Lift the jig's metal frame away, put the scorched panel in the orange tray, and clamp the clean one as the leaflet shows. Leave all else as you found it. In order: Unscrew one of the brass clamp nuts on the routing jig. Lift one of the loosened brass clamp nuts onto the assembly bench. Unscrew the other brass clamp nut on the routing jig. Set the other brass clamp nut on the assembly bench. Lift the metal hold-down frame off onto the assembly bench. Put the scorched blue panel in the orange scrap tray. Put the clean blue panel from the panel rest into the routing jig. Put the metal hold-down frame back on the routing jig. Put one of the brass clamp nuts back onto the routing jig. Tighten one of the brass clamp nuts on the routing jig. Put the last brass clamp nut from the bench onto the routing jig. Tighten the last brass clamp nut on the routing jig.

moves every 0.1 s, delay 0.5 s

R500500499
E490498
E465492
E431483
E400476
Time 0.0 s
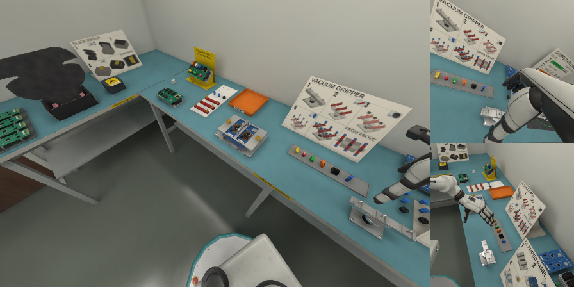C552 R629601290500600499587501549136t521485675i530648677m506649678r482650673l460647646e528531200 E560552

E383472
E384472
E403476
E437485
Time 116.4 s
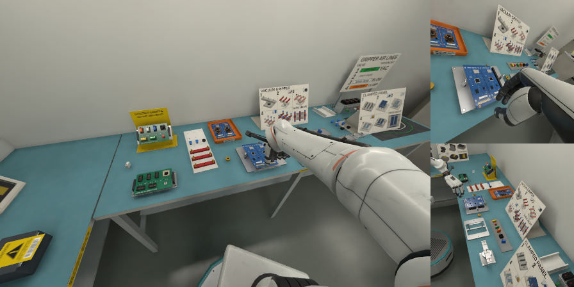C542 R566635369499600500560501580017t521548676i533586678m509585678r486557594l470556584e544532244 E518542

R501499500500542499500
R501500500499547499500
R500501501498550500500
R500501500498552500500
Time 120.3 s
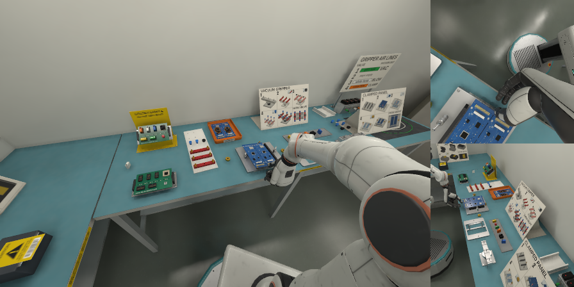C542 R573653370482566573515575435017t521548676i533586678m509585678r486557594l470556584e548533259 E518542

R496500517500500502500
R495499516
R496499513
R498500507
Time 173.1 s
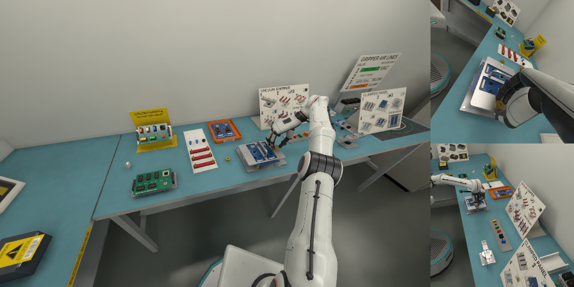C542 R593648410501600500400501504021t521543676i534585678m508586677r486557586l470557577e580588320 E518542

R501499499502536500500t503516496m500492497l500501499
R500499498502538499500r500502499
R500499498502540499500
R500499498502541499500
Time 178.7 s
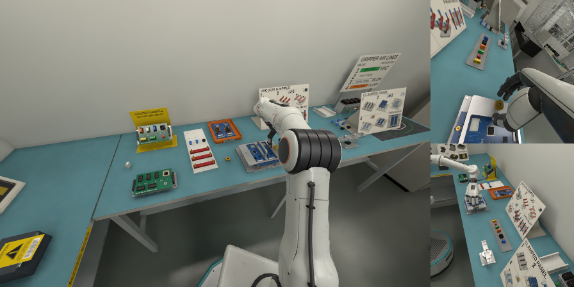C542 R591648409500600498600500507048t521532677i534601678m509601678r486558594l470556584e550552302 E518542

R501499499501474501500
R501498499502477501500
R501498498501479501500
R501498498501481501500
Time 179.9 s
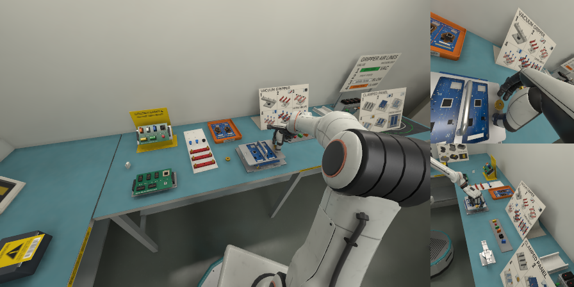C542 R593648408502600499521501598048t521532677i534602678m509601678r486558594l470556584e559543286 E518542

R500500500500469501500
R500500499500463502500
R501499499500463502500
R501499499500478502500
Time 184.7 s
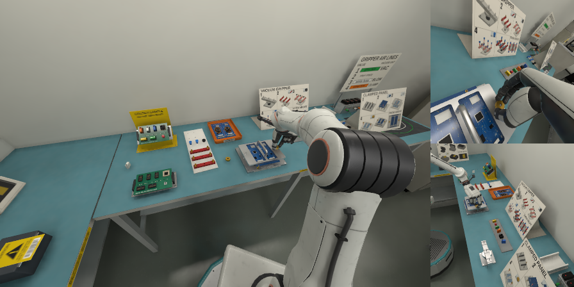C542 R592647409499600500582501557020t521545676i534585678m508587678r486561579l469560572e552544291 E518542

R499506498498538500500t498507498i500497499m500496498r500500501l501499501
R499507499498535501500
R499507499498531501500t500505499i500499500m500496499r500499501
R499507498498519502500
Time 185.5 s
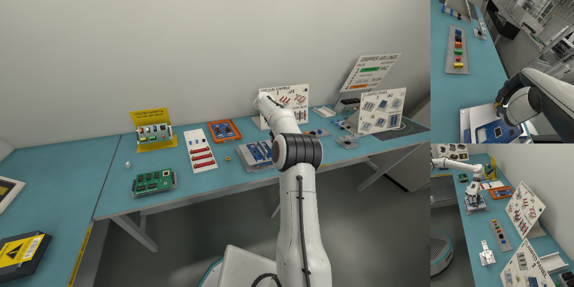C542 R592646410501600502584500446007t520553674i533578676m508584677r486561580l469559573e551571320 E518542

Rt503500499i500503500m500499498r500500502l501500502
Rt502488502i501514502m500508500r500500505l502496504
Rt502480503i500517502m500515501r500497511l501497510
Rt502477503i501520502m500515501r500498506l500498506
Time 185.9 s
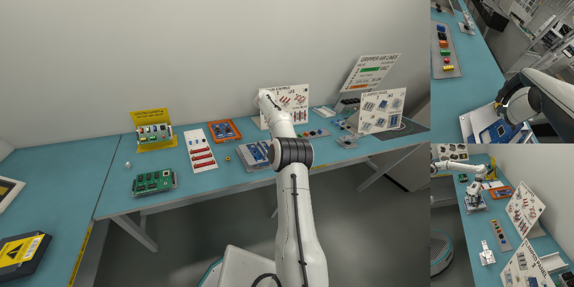C542 R592646410500600501580501440006t519554674i533578676m508585678r485561580l469559573e552575322 E518542

Rt502474504i500512500r500499504l500499504
Rt501484502r500500503l500500503
Rt500497500i500502500
R500498498500498500500t500503500l501500503
R501499499500487500500r500499502
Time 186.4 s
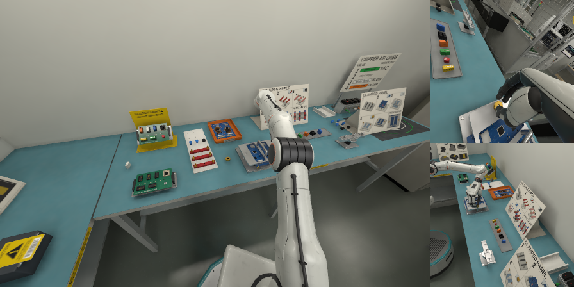C542 R592646410500600501580501440033t521542675i533595678m509598678r486558589l469556581e552575322 E518542

R501498499500475500500t499503500
R500498498500468500500t499502500
R500498498501464500500
R499496498501463500500
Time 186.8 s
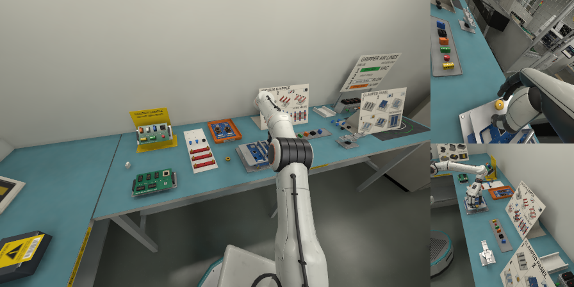C542 R591648410499600500581500441051t522529677i534601678m509601678r486559592l469556584e552575322 E518542

R498482498501475500500
R495466498501489500500
R486458496501492500500
R476461494501489500500
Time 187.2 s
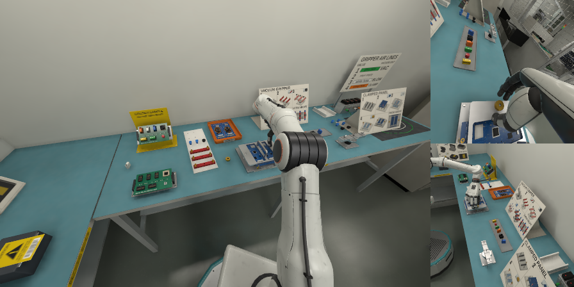C542 R592648409500600499599500483048t521532677i534601678m509601678r486558593l470555585e550559310 E518542

R468473492500486500500
R464488492500483501500
R462497492500482501500
R461498492500482500500
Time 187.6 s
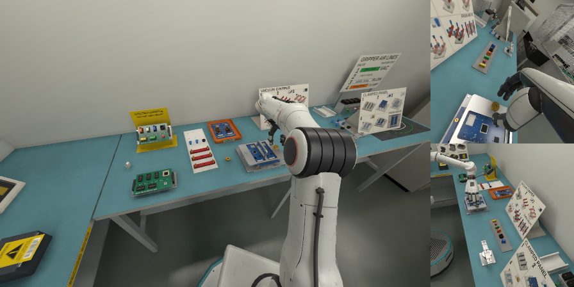C542 R589636408500600499600500510047t521532677i534601678m509601678r486558593l470555585e548550299 E518542

R461499492500481500500
R462499492500481501500i500499500
R461499491500482501500t500504499m500499500l500500499
R461499491500482501500t500501500l500501500
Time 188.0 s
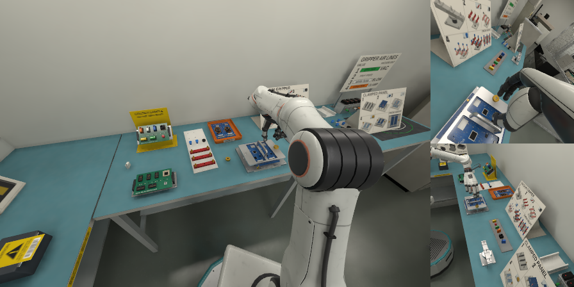C542 R573629405500600499594500534047t521532677i534601678m509601678r486558593l470555585e544543289 E518542

R461499491500482501500
R462499492500482502500
R462499492500481502500l501500500
R462500491500481501500
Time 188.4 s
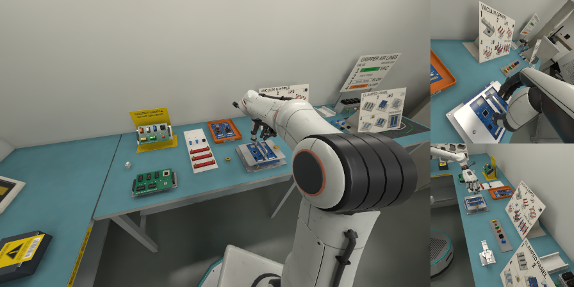C542 R556629402501600499581500559046t521533677i534600678m509601678r486558593l470555585e541539280 E518542

R465508491501483501500
R467517492501484502500
R471531494500486502500
R477540495500488501500
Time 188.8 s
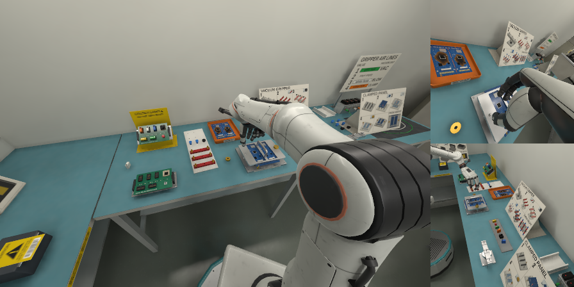C542 R539629399501600499560500580045t521533677i534600678m508600678r486558594l470556585e540536273 E518542

R484539496500492501500
R491530498500495501500
R496520499
R498512499501499501500
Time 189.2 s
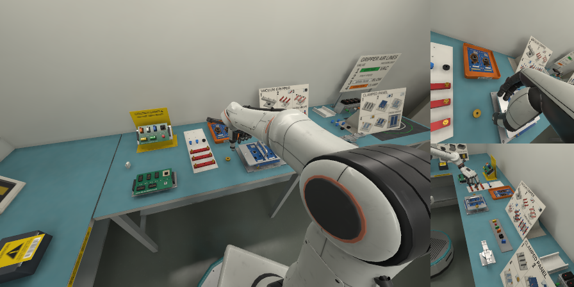C542 R524637397501600500539500592045t521533677i534600678m509600678r486557594l470556585e538536271 E518542

R499506499
R501503499
R501500499
hold
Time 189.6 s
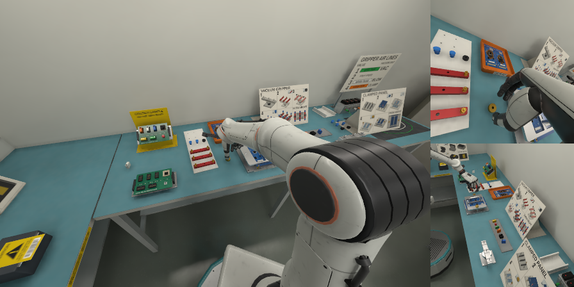C542 R519651396501600499530501595045t521533677i534600678m509600678r486557594l470556585e537537275 E518542

hold
hold
hold
hold
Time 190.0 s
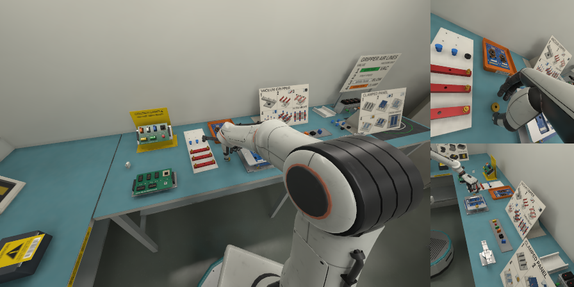C542 R519653396501600500530500595045t521533677i534600678m509600678r486557594l470556585e537537276 E518542

R502499499
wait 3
R502507500
R503516501
R503519500
R501515498
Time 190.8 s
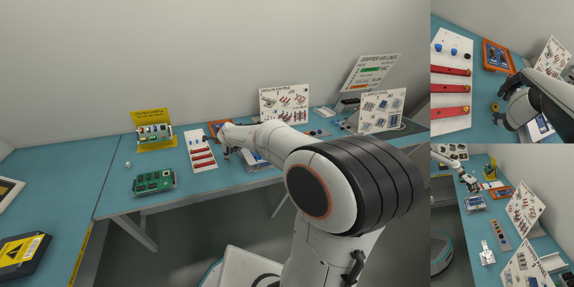C542 R519653396501600500530500595045t521533677i534600678m509600678r486557594l470556585e537537276 E518542

R500507498
hold
R501499499
Rt500503500i500498500m500498500
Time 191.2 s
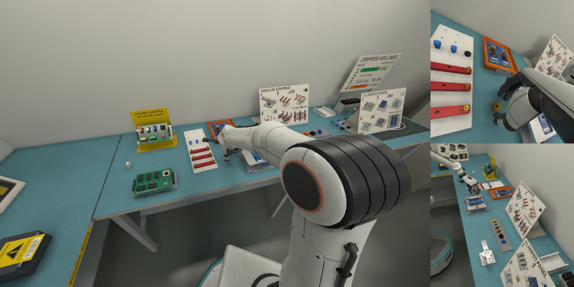C542 R519659396501600499530500595045t521533677i534600678m509600678r486557594l470556585e536539279 E518542

Rt500505500i500496500m500496500
Rt500505500
Rt500505500i500496500m500496500
Rt500504500i500496500m500496500
Rt500504500i500496500m500496500
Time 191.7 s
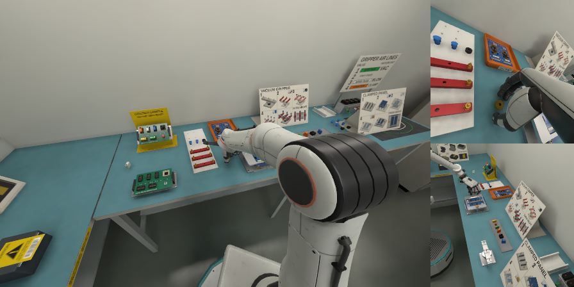C542 R519661396501600500530500595045t521534677i534600678m508599678r486557594l470556585e536539280 E518542

Rt500505500i500496500m500496500
Ri500496500m500496500
Rt500505500i500496500m501496500
Rt500505499i500496500m501496500
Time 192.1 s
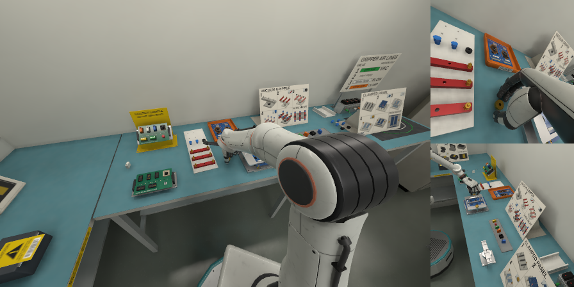C542 R519661396501600500530500595033t521540677i534594678m508594678r486557594l470556585e536539280 E518542

Rt500500499i500499500m500496500
Rt500504499m500499500
Rt501510498i499497499m499497499r500500497l500500497
Rt501516496i499494498m500496497r500500496l500500496
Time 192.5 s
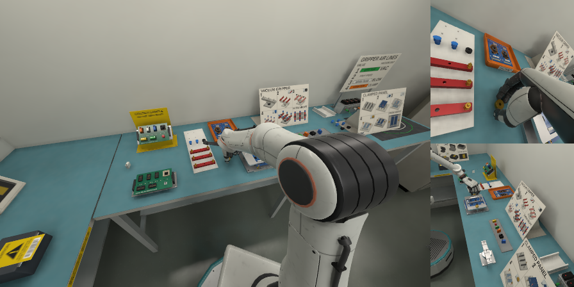C542 R519661396501600500530500595024t521544677i534590678m509589678r486557594l470556585e536539280 E518542

Rt501513496r500500496l501500496
Rt501513496i499493498m500494497r500500496l501501496
Rt501512497r500500496
Rr500501496l501501497
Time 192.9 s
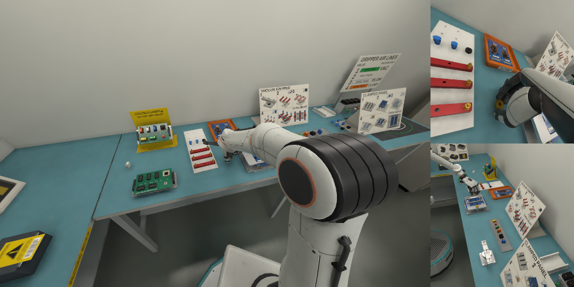C542 R519661396501600500530500595022t522545677i534589678m509588678r486557593l470556584e536539280 E518542

Rt501513497r500501496l500501497
Ri499493498r500501496l500501497
Rt501514496m500493498r500501496l500501497
R501496499500499500500i499492498r500501496l500501497
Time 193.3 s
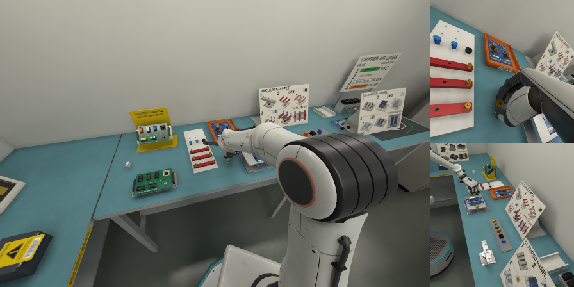C542 R519661396501600500530500595021t522547676i534589678m509588677r486557587l470557579e536539280 E518542

R501483499
R502470499500498501500r499502498l500501498
R505467498500493501500
R509472498499487500500
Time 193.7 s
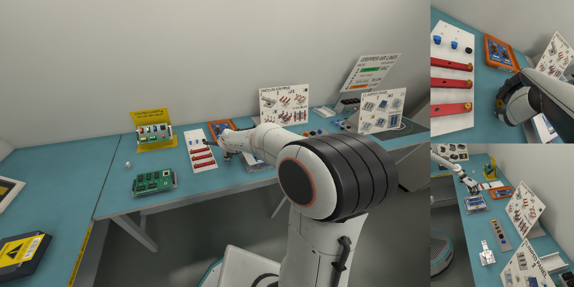C542 R519661396501600500530500595020t521547676i534589678m509588677r486558583l470558575e536539280 E518542

R511477498499485500500
R511480499500485500500
R511482500500484500500
R511485500500484501500
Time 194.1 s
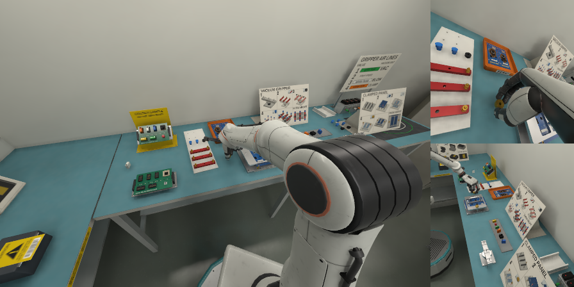C542 R520651396500600500525500597020t521547676i534588678m509588678r486560580l469559572e538537275 E518542

R512489500500484501500
R512493500500484501500
R511496500500483501500
R512498500500482501500
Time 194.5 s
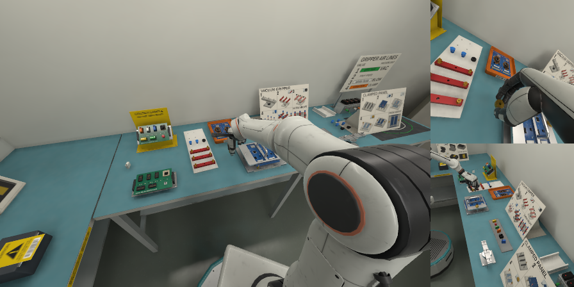C542 R525642396501600499501501600020t521547676i534588678m509588678r486560580l469559572e541535270 E518542

R512500499500483501500
R512500499500483501500
R512500499500483500500
R511500499500483500500
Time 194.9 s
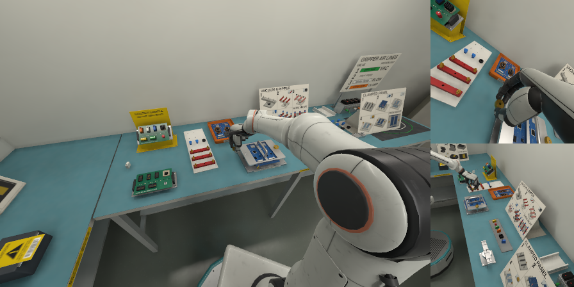C542 R530639396501600500476501597020t521547676i534588678m509588678r486560580l469559572e544535271 E518542

R511500499499483501500
R512500500499483501500
R512501500499483501500
R512501499499482500500
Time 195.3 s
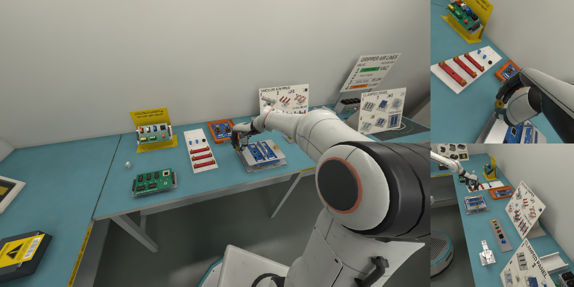C542 R535639397502600500451500587020t521547676i534588678m509588678r486560580l469559572e547537275 E518542

R513500499500483500500
R512500499500483501500
R510502498499485500500
R506506499499490500500
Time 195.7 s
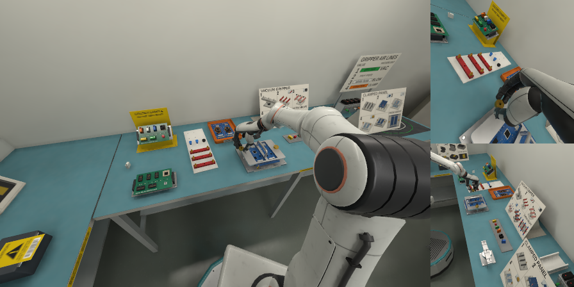C542 R539639397501600500429500571020t521547676i534588678m509588678r486560580l469559572e550540282 E518542

R504507499499494500500
R503506499499497500500
R502503499
R501500499500499500500
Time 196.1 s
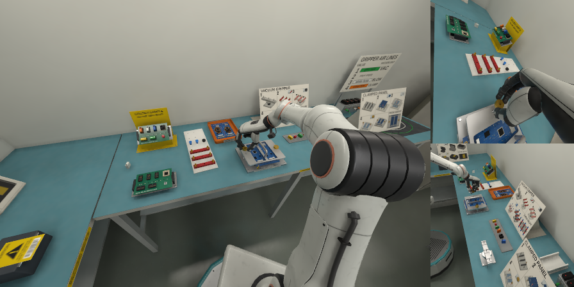C542 R544640398501600501414500551020t521547676i534588678m509588678r486560580l469559572e554543289 E518542

Rt502514496i498492498m499493497r500501499
hold
hold
R501501499
